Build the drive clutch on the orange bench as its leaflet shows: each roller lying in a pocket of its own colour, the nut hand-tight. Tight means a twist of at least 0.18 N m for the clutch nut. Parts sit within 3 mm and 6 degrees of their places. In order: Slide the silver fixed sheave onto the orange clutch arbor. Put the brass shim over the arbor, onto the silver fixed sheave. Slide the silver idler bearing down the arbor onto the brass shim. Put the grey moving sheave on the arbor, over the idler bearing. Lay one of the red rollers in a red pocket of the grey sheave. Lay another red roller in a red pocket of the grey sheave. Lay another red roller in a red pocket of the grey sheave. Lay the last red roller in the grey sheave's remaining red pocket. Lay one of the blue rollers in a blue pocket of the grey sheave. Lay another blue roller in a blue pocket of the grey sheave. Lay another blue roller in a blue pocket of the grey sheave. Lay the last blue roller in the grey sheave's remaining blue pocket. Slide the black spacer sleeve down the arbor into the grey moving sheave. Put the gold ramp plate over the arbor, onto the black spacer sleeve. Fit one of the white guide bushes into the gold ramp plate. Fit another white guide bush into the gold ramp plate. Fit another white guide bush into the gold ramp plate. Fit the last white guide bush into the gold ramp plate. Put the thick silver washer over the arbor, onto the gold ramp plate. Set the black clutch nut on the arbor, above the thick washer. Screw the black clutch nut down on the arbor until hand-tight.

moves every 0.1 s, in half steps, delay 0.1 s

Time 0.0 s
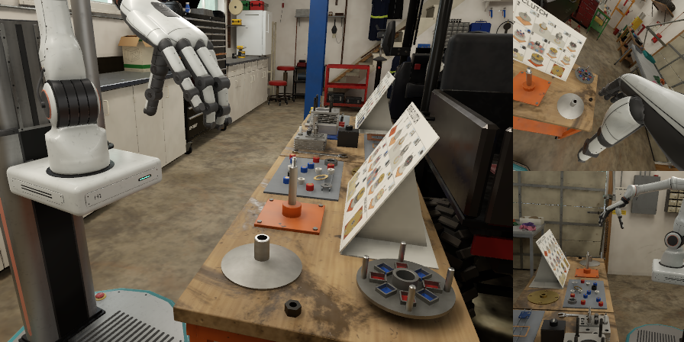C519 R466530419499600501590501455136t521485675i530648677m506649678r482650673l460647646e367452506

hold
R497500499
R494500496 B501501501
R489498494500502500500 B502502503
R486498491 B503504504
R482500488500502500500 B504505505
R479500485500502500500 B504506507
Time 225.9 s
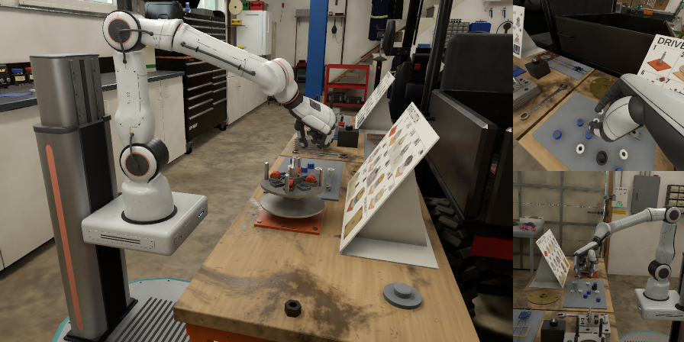C519 R542578548498587549600501502013t521542677i522591678m509562605r486557593l470556584e411496518

R503554540510498498500
R502552519505500497500
R500542504
R499526498
hold
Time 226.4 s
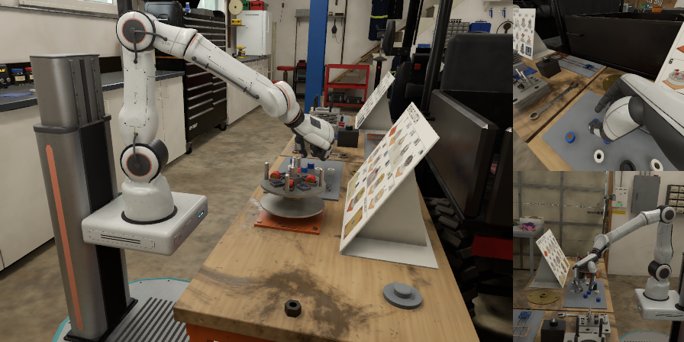C519 R543591559497583555600499506013t521542677i522591678m509562605r486557593l470556584e419496518

hold
R499498498
hold
R499502498
R498506501
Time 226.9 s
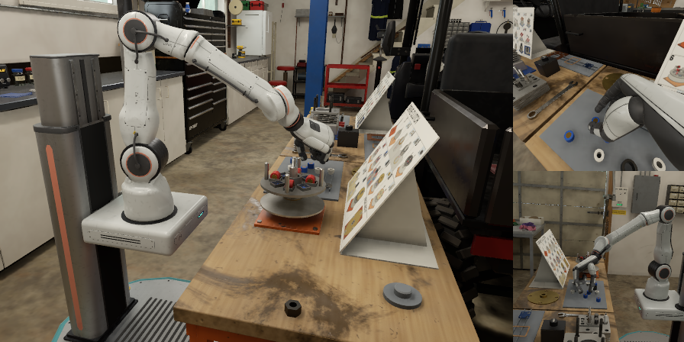C519 R543592559498583555600499505013t521542677i522591678m509562605r486557593l470556584e419496518

R498510501503500501500
R499514498
R499516498
R499518498
R499514498
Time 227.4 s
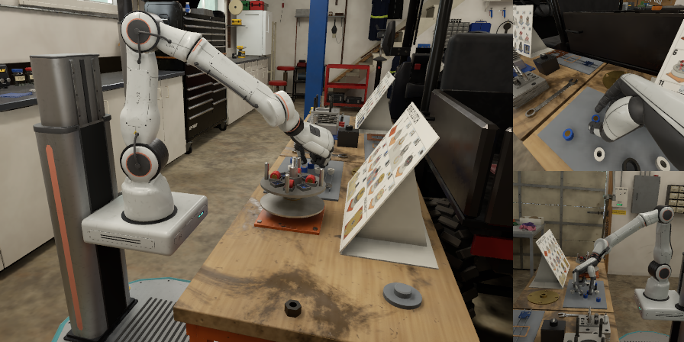C519 R543596559497583556600499505013t521542677i522591678m509562605r486557593l470556584e422496518

R497510499
R498504501
hold
hold
Rt500504500i500496500
Rt500506500i500494500
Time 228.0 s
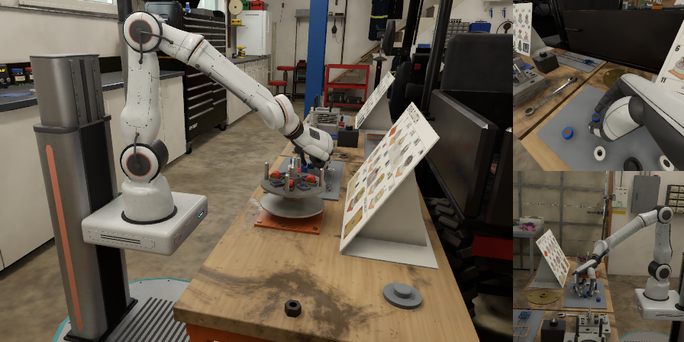C519 R543598559497583556600499505013t521542677i522591678m509562605r486557593l470556584e423496518

Rt500506500i501494500
Rt500506500
Rt500504498i501495498m500500499
Rt500508497i501491497m500500496r500500497l500500497
Rt501511496i502487496m500499495r500500496l501500496
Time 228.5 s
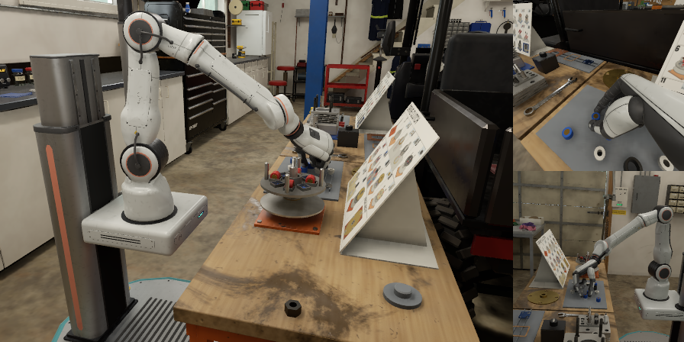C519 R543598559498583556600499505007t522546677i522586678m509562605r486557593l470556584e423496518

Rt501512497m500500495r500500496
Rt501509497i501491497m500500495r500500496l501501496
Rm500500496r500500496
Rm500500496r500501496l500501497
Rt501510498m500500496r500501496l500501497
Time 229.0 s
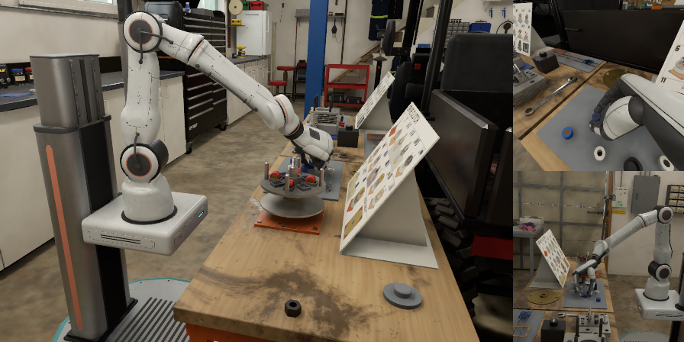C519 R543598559498583556600499505006t522546676i522585678m509562597r486557587l471557578e423496518

hold
Rm500500496r500501496l500501497
Rm500500496l500501497
R499496498
R499480498m500501497r499502498l499501498
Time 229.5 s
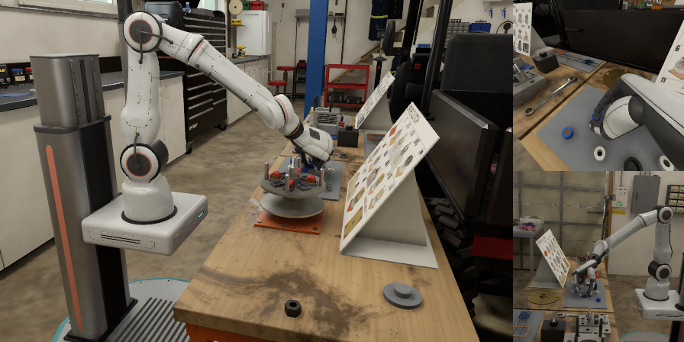C519 R543598559498583556600499505006t522546677i522585678m510562591r486559581l470559573e423496518

R499462498
R500460496489502501500
R502468490477502502500t501511497i501489497m500501500r500501499
R506480489470504503500t502513497i502488497
R507488486469504504500
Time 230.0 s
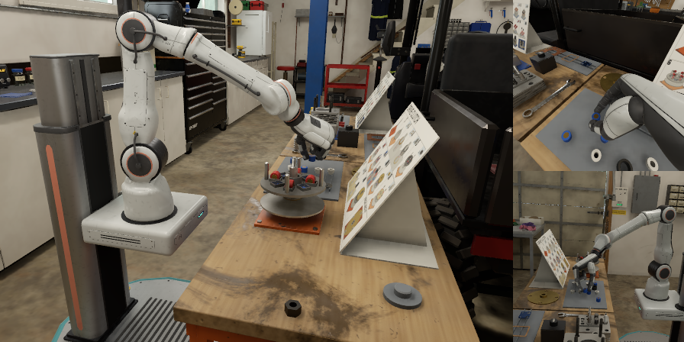C519 R544591557498588547600501504007t522546676i522585678m510564589r486561580l469560572e418496518

R507494486467504504500
R509496487466504503500t501512497i502487496
R509496487464504503500
R509498485462504504500
R509496485462504504500
